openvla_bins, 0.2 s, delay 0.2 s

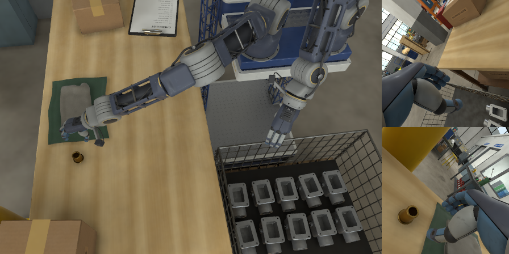R -398 39 1064, -22 50 84, -98 -13 -18, 51, tips 13 8 104, 17 71 105, 3 71 105, -11 71 102. L 247 25 933, -7 56 83, 45 -72 52, 41, tips 13 -12 104, 17 -66 105, 3 -66 105, -10 -66 102. Camera 1049, 3 -49 -87

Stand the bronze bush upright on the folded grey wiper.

130 135 124 131 127 119 161 128 128 128 128 128 128 128 128 128 128 128 128 128 128 128 128 128 128 129 128 128 128 128 128 128 128 128 128 128 128 128
